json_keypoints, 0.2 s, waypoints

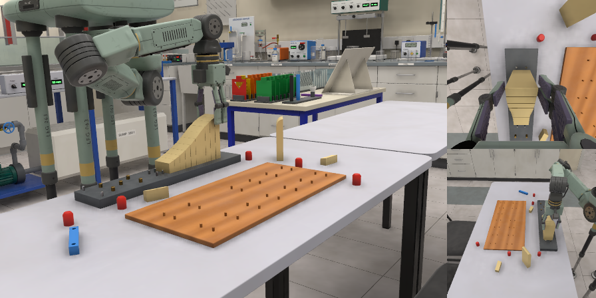R 471 38 889, 0 1 -100, 100 -1 0, 63. Base. Camera 1323 -925 1081, -63 75 -22, 77 64 -4
{"arm": {"points": [470.5, 37.6, 1009.2, 429.2, 38.8, 889.2, 512.2, 37.6, 889.3]}, "base": [0.0, 0.0, 0.000]}

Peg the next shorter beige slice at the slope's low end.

{"arm": {"points": [470.6, 37.8, 1009.8, 426.9, 39.1, 889.8, 514.4, 37.2, 889.9]}, "base": [0.0, -0.1, 0.000]}
